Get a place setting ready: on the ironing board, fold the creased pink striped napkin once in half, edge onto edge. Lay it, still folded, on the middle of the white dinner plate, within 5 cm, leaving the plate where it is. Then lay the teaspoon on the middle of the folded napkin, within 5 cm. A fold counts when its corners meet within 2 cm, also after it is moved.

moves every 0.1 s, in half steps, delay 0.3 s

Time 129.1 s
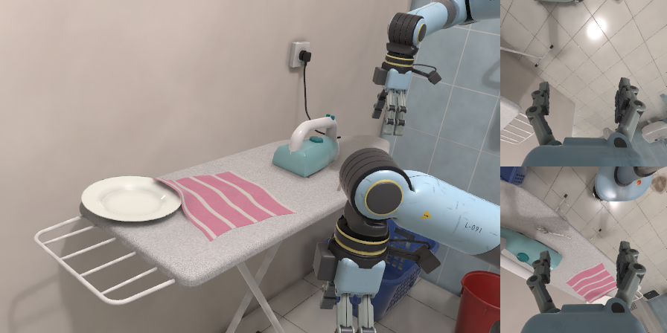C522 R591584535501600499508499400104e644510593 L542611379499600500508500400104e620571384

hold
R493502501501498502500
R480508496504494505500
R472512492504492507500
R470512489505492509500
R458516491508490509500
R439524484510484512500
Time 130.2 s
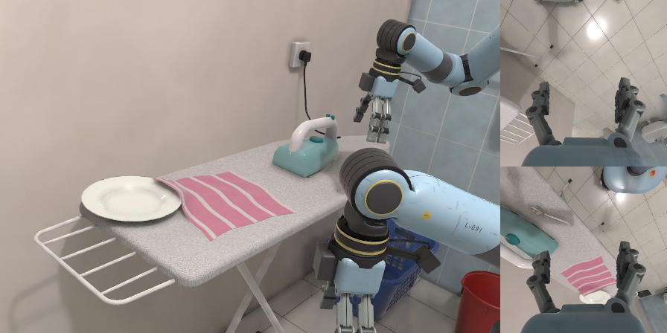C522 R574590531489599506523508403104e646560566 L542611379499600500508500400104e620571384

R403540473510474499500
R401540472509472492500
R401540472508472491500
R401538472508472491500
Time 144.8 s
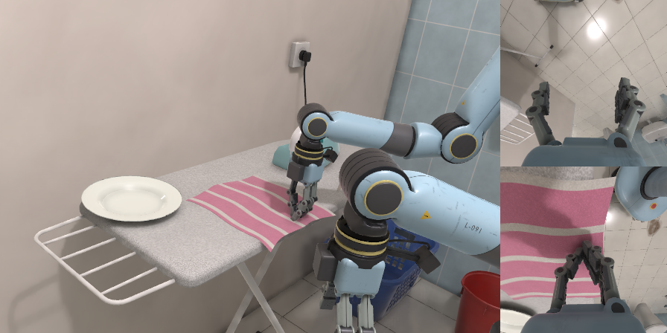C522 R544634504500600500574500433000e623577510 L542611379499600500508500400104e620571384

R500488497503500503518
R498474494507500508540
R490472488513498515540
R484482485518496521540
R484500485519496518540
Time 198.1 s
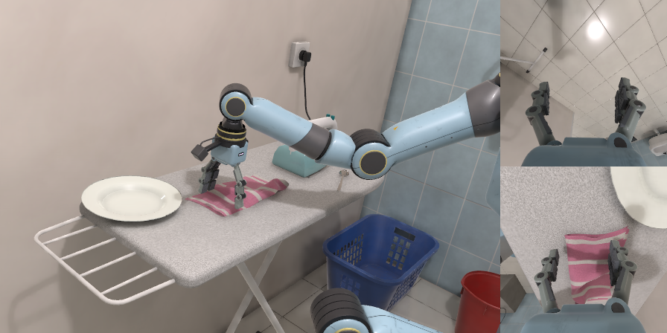C522 R499630504498600501421498562082e577592507 L542661379499600500508500400104e619623384

hold
hold
hold
R501500502
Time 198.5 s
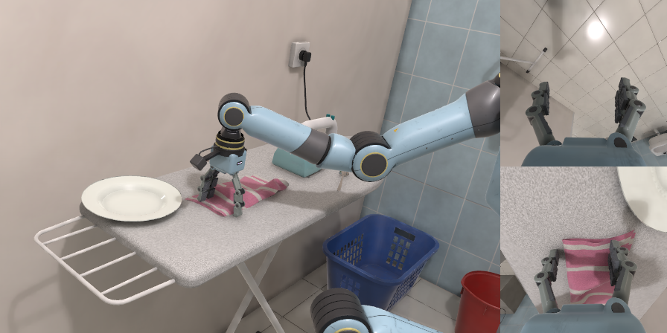C522 R499634504498600501421498562082e577593507 L542661379499600500508500400104e619623384

R500504500
R500506500
R503506500
R503506500
R500506500
R500508500
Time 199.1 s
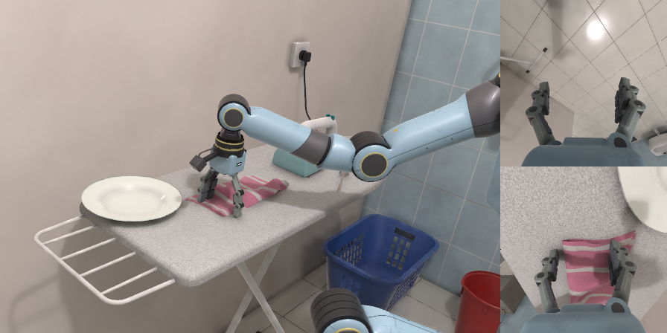C522 R499635504498600501421498562082e578593507 L542661379499600500508500400104e619623384

hold
hold
R498508501500500500490
R495506504
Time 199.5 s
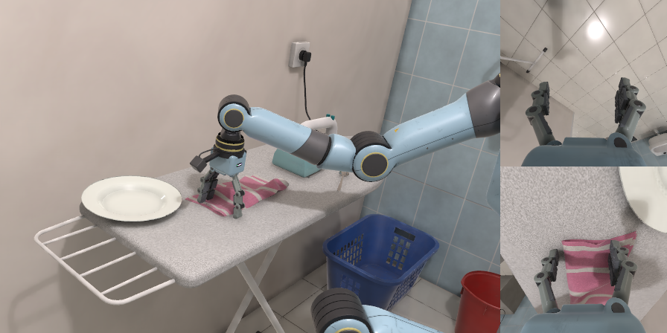C522 R499635504498600501421498562083e578593507 L542661379499600500508500400104e619623384

R491506508501500502482
R489506509
R488506510500500500490
R486506512500500500490
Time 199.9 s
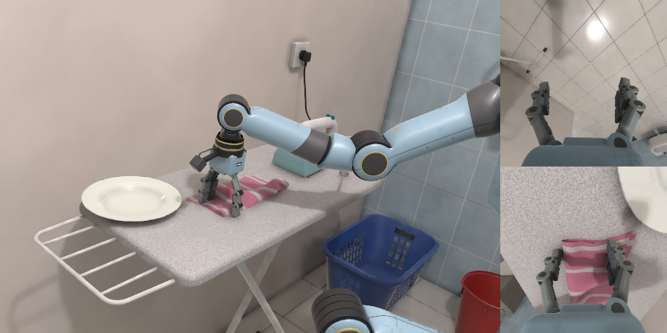C522 R498634505498600501421498562068e577592507 L542661379499600500508501400104e620623384

R489506509500500500490
R491506511501500502490
R492506509
R495506507500498500497
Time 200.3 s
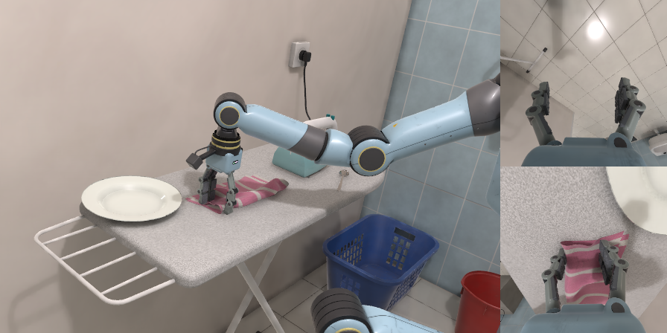C522 R496634506498600501421498562050e575589508 L542661379499600500508500400104e619623384

hold
hold
hold
hold
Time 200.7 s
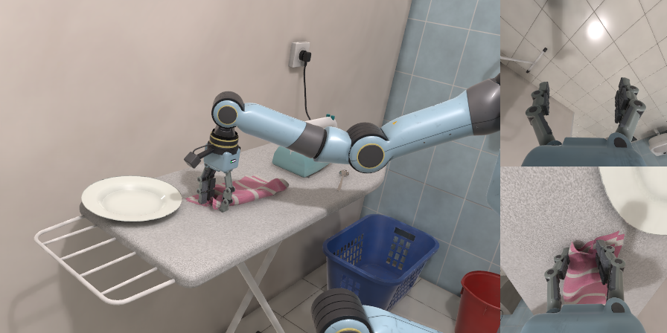C522 R495634507498600501421497561044e575588508 L542661379499600500508500400104e619623384

hold
R498506504500500500490
R495506507
R491506511500500500490
R491506511500500497490
R492506512502500499490
R492506512500500500490
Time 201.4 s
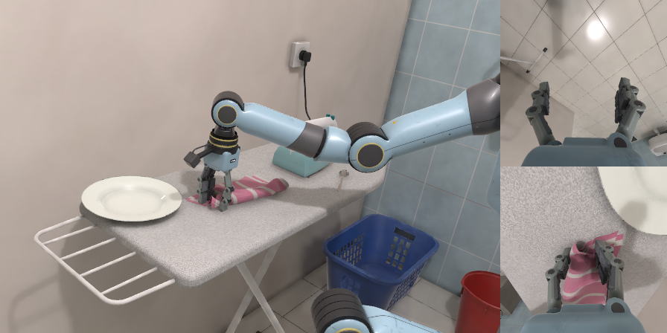C522 R494634508497600502421497561034e574587509 L542661379499600500508500400104e619623384

R492506512500500500490
R492504512499500498490
R492504512499500498492
R491506511500500500495
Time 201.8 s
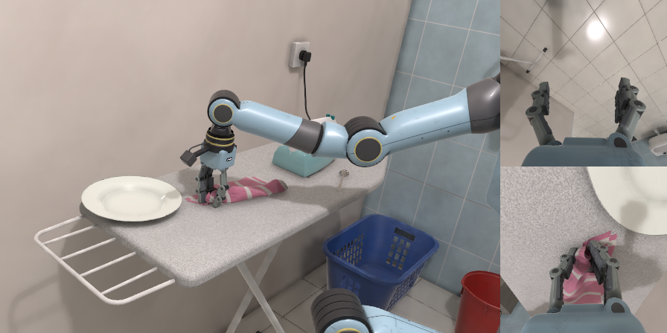C522 R492634510497600502421497561015e573584509 L542661379499600500508500400104e619623384

R494504508
hold
hold
hold
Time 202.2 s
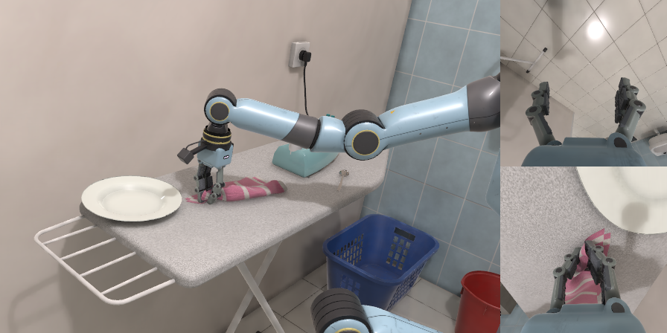C522 R491634511498600502421497561005e571581510 L542661379499600500508500400104e619623384

R498490501498502501490
R498474501498504501500
R496462501497506503500
R494460500498508504500
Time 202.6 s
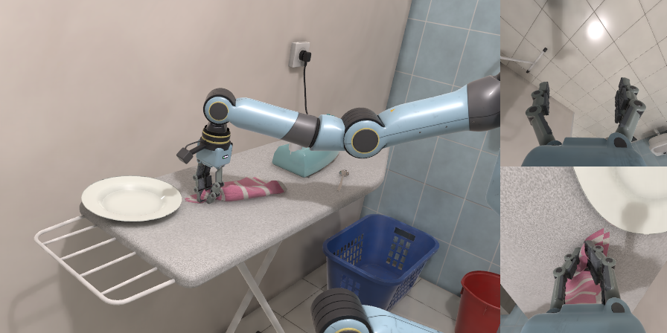C522 R490634512497600501421497561004e571581510 L542661379499600500508500400104e619623384

R487462498498510507500
R483466496498514510500
R476468494498518510500
R476472494498518510500
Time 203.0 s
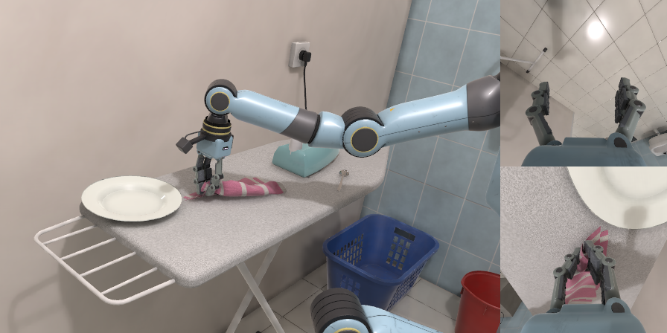C522 R489627512495600500424496565004e571580511 L542661379499600500508500400104e619623384

R483482496
hold
hold
hold
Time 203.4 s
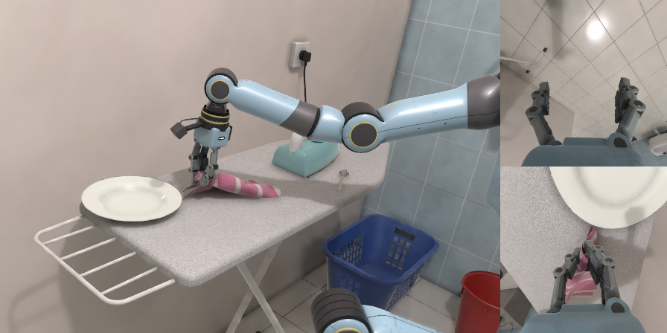C522 R484621510488599500432492573004e569577510 L542661379499600500508500400104e619623384

hold
R504482502501504507500
R504466502501506513500
R497458500500506516500
R485462497499506517500
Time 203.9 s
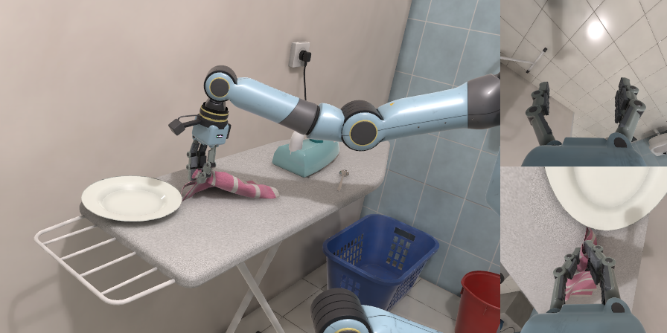C522 R484621510488599500432492573004e570578510 L542661379499600500508500400104e619623384

R468476493497508515500
R457490490497508515500
R451498489497508515500
R450500488497508515500
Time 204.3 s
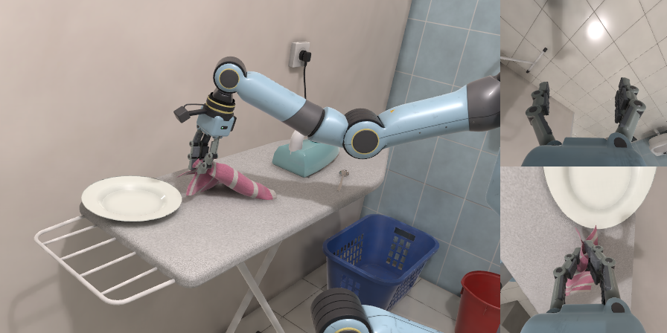C522 R483613510477597500437485576004e571581511 L542661379499600500508500400104e619623384

R451498487497508515500
R451498487497508515500
R450498488497508515500
R454498490496506514500
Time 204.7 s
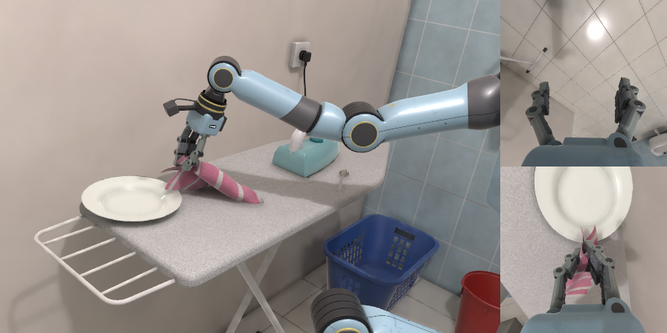C522 R472613508467595500444480580004e568574509 L542661379499600500508500400104e619623384

R471498494
hold
hold
hold
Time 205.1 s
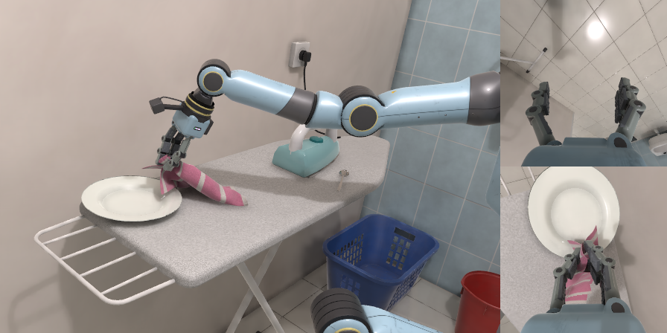C522 R463613506460592500448478583004e566565507 L542661379499600500508500400104e619623384

hold
hold
R498486501500500503500
R497472503500502506500
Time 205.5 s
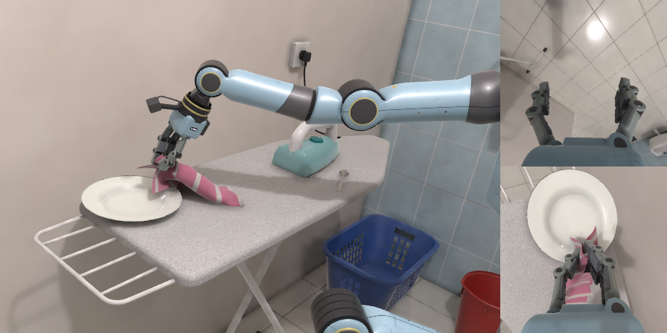C522 R463613506459591500449478583004e566564507 L542661379499600500508500400104e619623384

R495464504501502507500
R497464505501500507500
R497466505501500507500
R497470505501500507500
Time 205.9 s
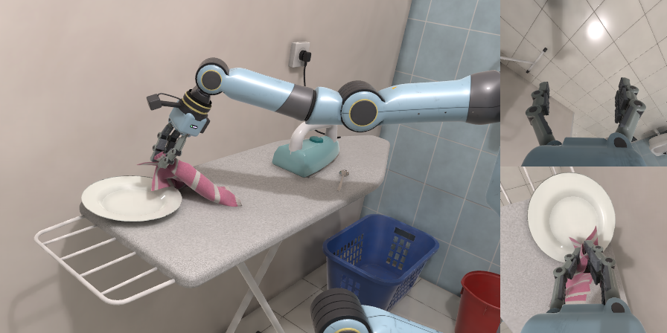C522 R462609506457590500450476583004e566566508 L542661379499600500508500400104e619623384

R497480503
R498490501
hold
hold
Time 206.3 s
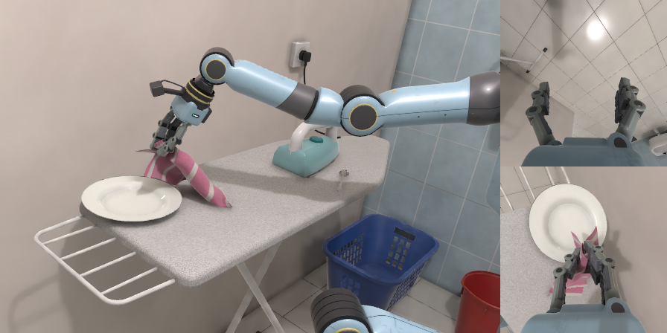C522 R462604507453588500451473583004e567568508 L542661379499600500508500400104e619623384

hold
hold
hold
hold
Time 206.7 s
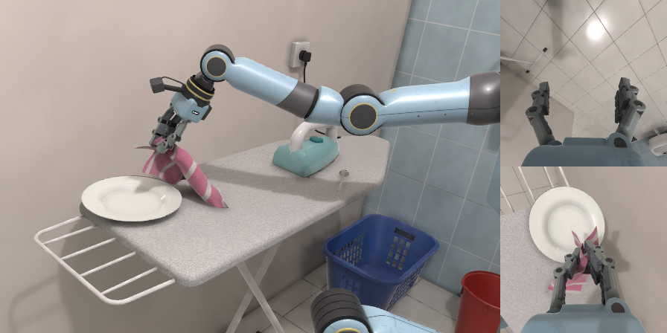C522 R461603507453588500451473583004e566567508 L542661379499600500508500400104e619623384

hold
hold
hold
hold
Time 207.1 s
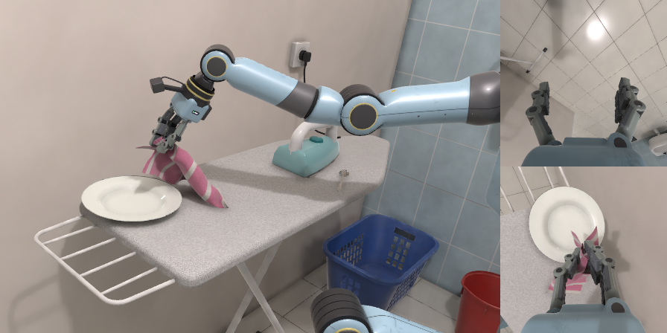C522 R461603507453588500451473583004e567567508 L542661379499600500508500400104e619623384

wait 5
L501500502
L501504502
Re498510501 L502510499e500512500
Re497516500 L502516499e499518498
R500498500e496520501 L502520499e499524498
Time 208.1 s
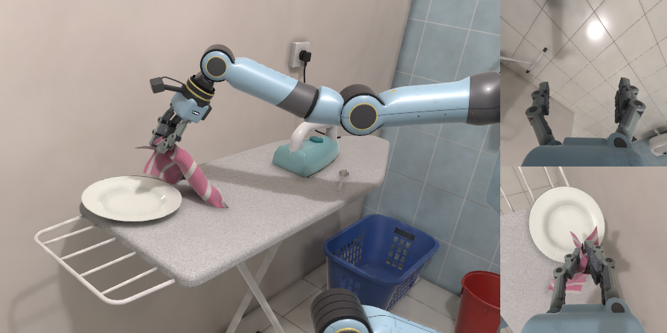C522 R461603507453588500451473583004e567567508 L542661380499600500508500400104e620623385

R500494500e496516501 L500522500e498526501
R503496500e496520501 L501526502e500530500
Re494524500 L500532500e500534500
Re493524501 L500536500e498538501
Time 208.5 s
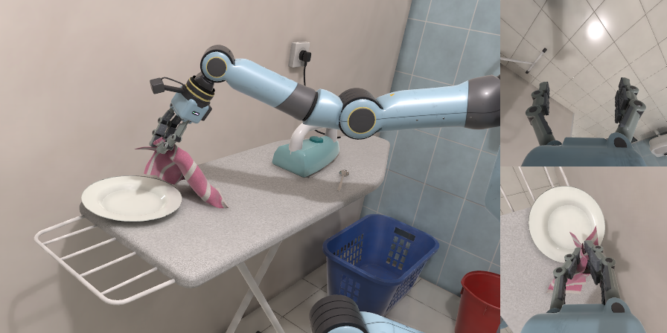C522 R461603507453588500451473583004e566570508 L542664379500600500508500400104e620627384

Re492526499 L502540499e499544498
Re490528501 L501540502e498546501
Re490528501 L501542502e498548501
Re490528501 L500544500e498548501
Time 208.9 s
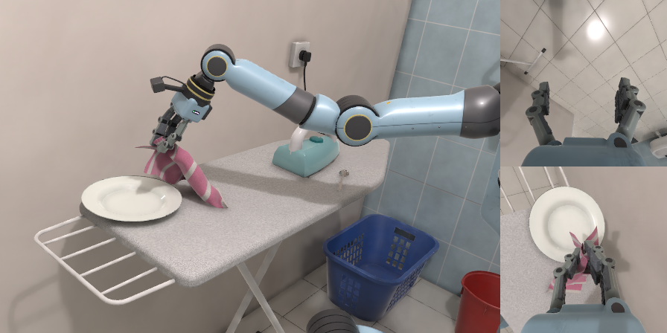C522 R462603507453588500451473583004e564576508 L542671379500600500508500400104e620635384

Re490528501 L502548499e499550498
Re490526501 L502548499e499550498
Re489526499 L501548502e500550500
Re489524499 L500548500e498550501
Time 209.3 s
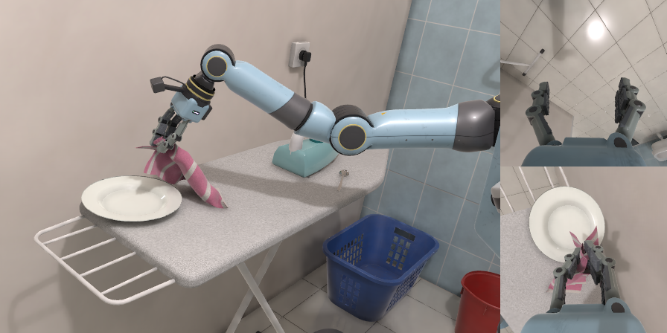C522 R461603507453588500451473583004e562581508 L542682379500600500508500400104e619645384

Re489524502 L500548500e498550501
Re489524499 L500546500e497550500
Re487526501 L501542502e497554500
Re492514499 L501532502e500530500
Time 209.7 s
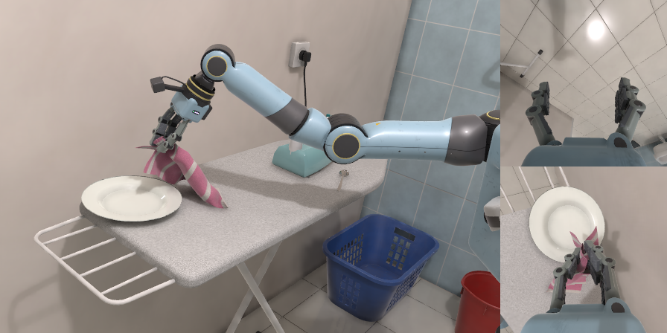C522 R461603507453588500451473583004e560586508 L542691379500600500508500400104e619655384

R503496500e492516499 L500530500500500500500e497536500
Re489528499 L503536500e496550498
Re489524499 L500534500e496550498
Re490516501 L500528500e496544498
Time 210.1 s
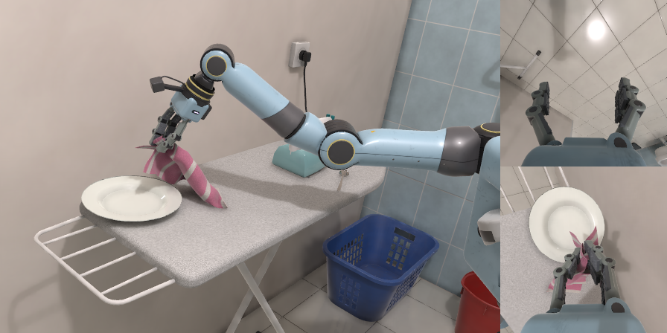C522 R462602507453588500451473583004e558590508 L542698380499600500508500400104e619662385

R503498500e492514499 L500524500e497534500
Re494512500 L499522498e497526500
R500500500 L500516500e500518500
R500502500 L502512499e500514500
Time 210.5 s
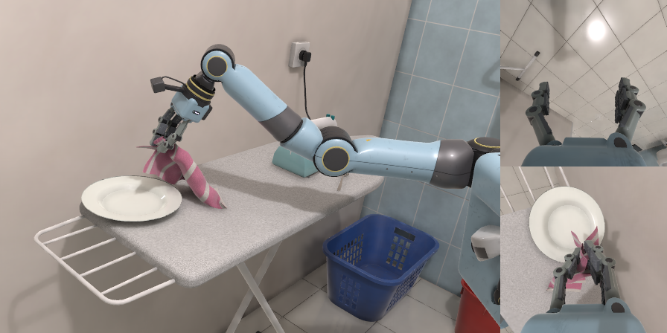C522 R462603507453588500451473583004e556593507 L542706379500600500508501400104e619671385

L500506500e500508500
hold
hold
hold
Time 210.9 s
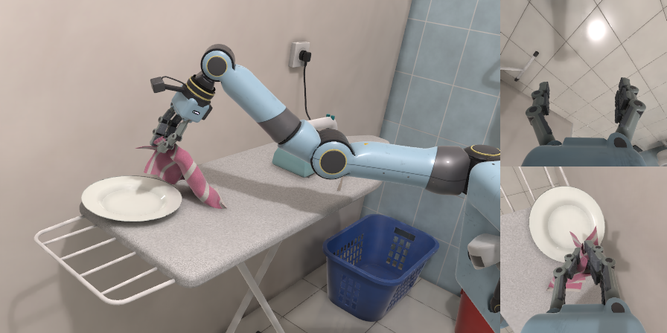C522 R461603507453588500451473583004e556595507 L542708379500600500508500400104e618674384

hold
hold
hold
hold
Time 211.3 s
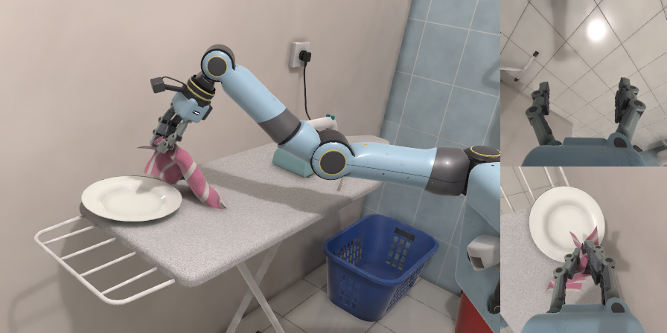C522 R461603507453588500451473583004e556595507 L542708379500600500508500400104e618674384

R500500500501502502500
R497500503511506504500
R492500507524512506500
R490500506532514507500
R490502506533516508500
R491502508533516508500
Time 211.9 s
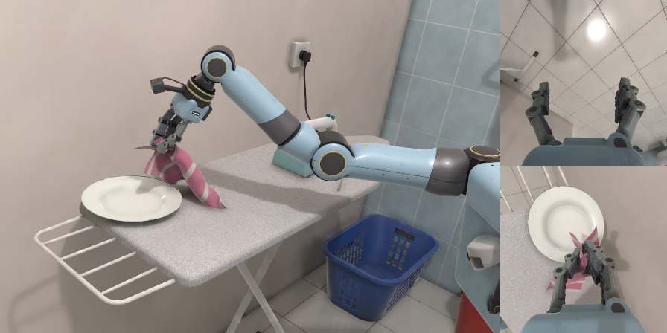C522 R461603508452587505453469583004e556596505 L542708379500600500508500400104e618674384

R489502509533516508500
R488500505529514506500
R485504505523512509500
R480510504515510511500
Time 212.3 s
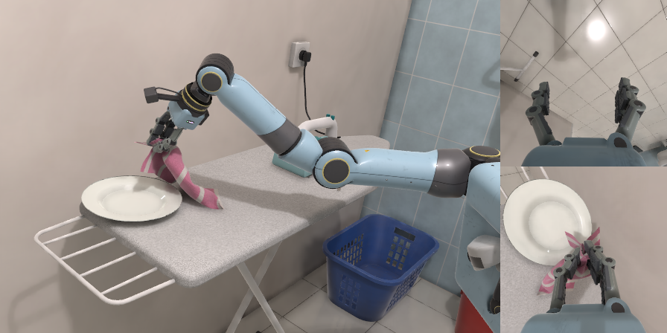C522 R459604509449581530464449578004e556597498 L542708379500600500508500400104e618674384

R474522507509508513500
R471524504506506513500
R473526500505506515500
R479526494502504511500
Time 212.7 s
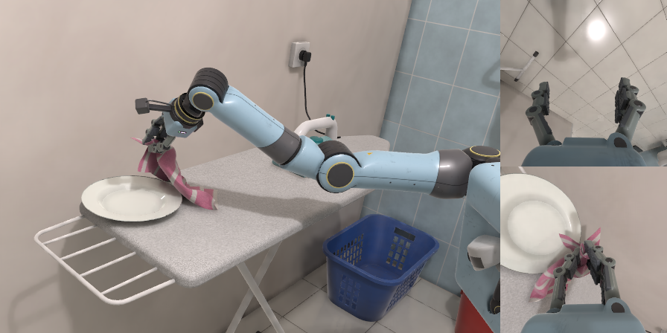C522 R455606510448573545473436572004e557597495 L542708379500600500508500400104e618674384

R487530488498502507500
R491528487495500504500
R495526485495500504500
R496516490
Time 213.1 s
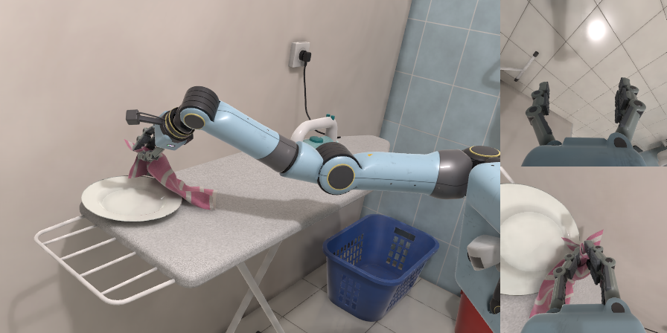C522 R450611510444567549481433571004e557598494 L542708379500600500508500400104e618674384

hold
R502498499
hold
hold
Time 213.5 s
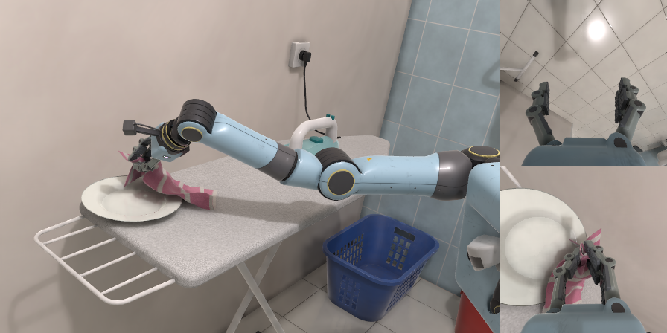C522 R449616507443567547483434573004e557600493 L542708379500600500508500400104e618674384

hold
hold
hold
R486496493498498507500
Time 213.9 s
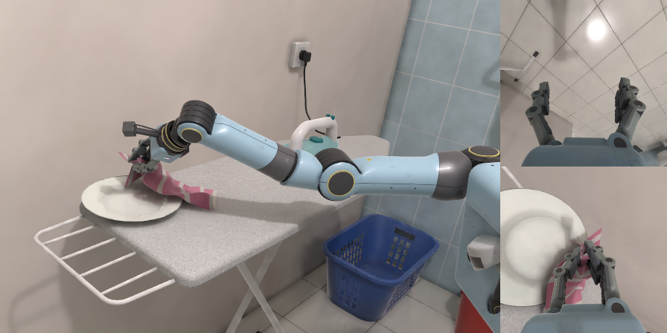C522 R449616507443567547482434573004e557600493 L542708379500600500508500400104e618674384

R473494487496496514500
R463492482496494517500
R465494480496494517500
R466494479495494515500
R473498481493496514500
R484498488495496510500
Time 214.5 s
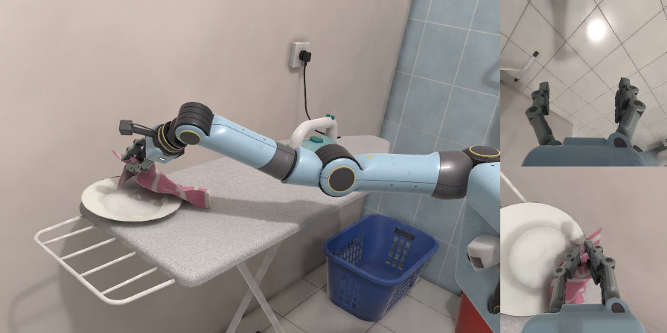C522 R444615505436563544486434574004e557595493 L542708379500600500508500400104e618674384

hold
hold
hold
hold
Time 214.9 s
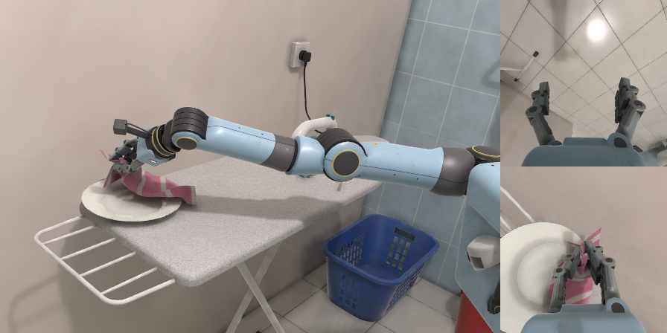C522 R439615502430559540489436576004e557589493 L542708379500600500508500400104e618674384

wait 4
R500508500
R500518500499498498500
R500526500
R500526500500496497500
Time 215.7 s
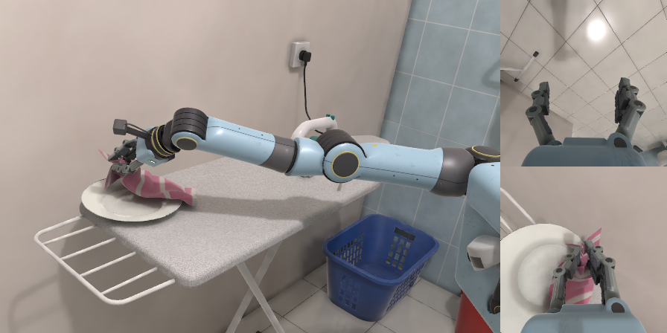C522 R439615502430559540489436576004e557590493 L542708379500600500508500400104e618674384

R503522495
R509516492500498497500
R515514487
R518512484497500497500
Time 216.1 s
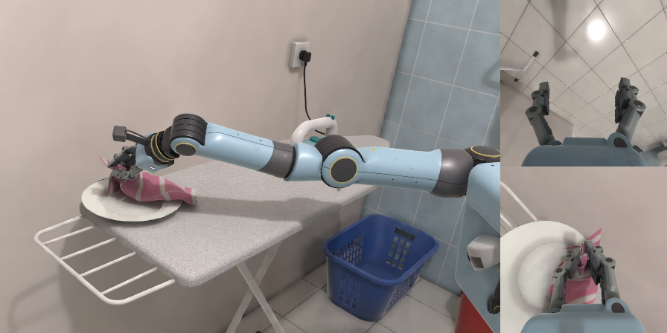C522 R439620502430561538486436576004e557595493 L542708379500600500508500400104e618674384

R520512483497500497500
R519512486497500497500
R518514487497500497500
R516514488497500497500
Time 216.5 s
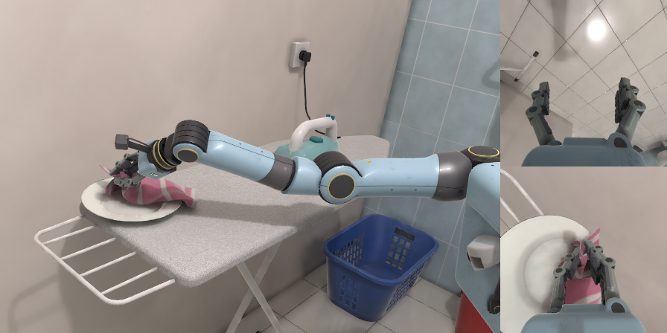C522 R442623498431562537484437576004e558604491 L542708379500600500508500400104e618674384

R517514486497500497500
R517514486497500497500
R511508491
R505504496499500498500
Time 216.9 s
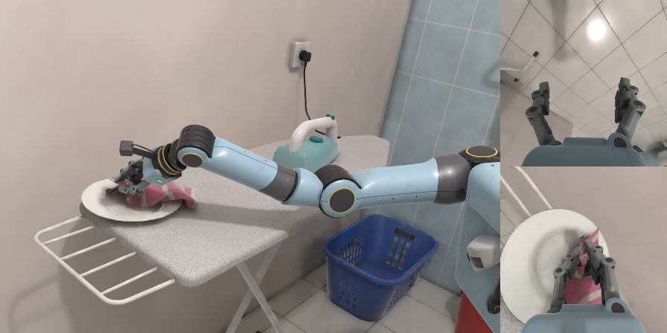C522 R446626496433565536483439578004e559611490 L542708379500600500508500400104e618674384

hold
hold
R501498502
hold
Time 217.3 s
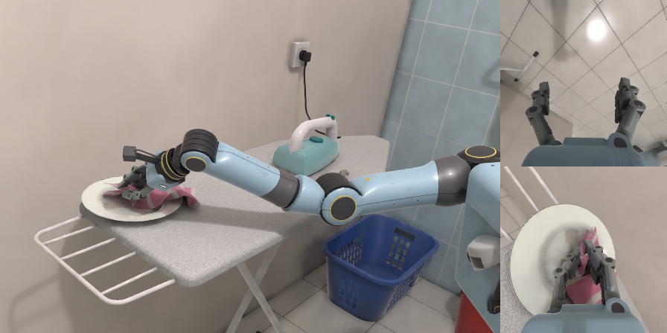C522 R447627495433566535482440578004e559612489 L542708379500600500508500400104e618674384

R497496497498498501500
R491492489495496504500
R485488486493496504500
R483488483491496505500
R483490480490494506500
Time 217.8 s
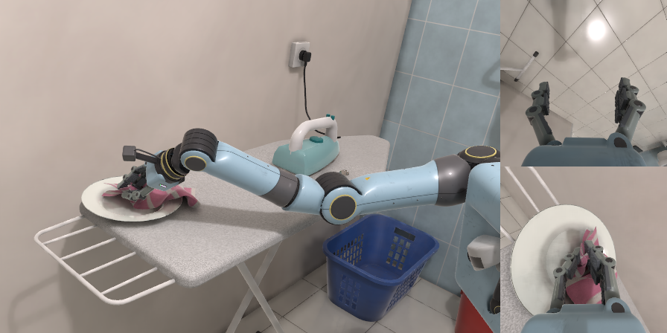C522 R446626493432565533482441579004e559612489 L542708379500600500508500400104e618674384

R482496479491494508500
R482496479491494508500
R483496480491494508500
R487496485492496507500
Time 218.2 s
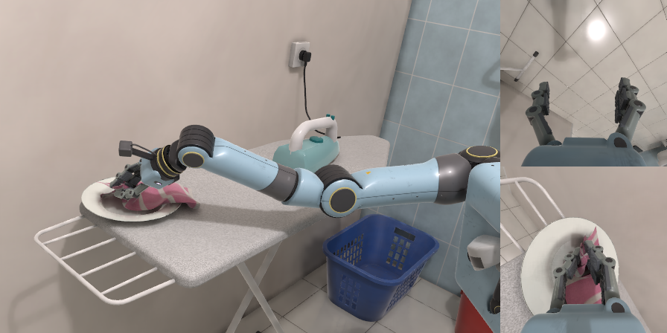C522 R442625490429565527481445582004e559608490 L542708379500600500508500400104e618674384

R493498492
hold
hold
hold
